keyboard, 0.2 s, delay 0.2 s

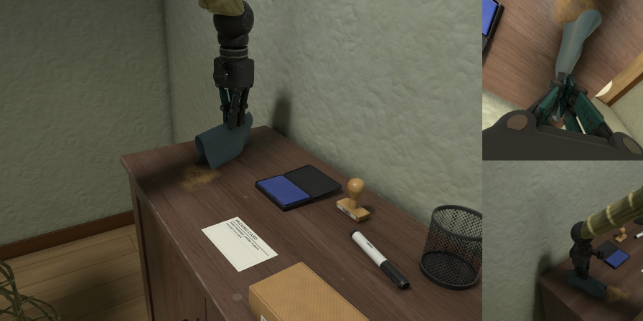R -14 356 911, 0 100 0, -76 0 65, 2. Camera 440, 0 45 89, 100 -1 0

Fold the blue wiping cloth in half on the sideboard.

> d2 r1 s2 j1 x2
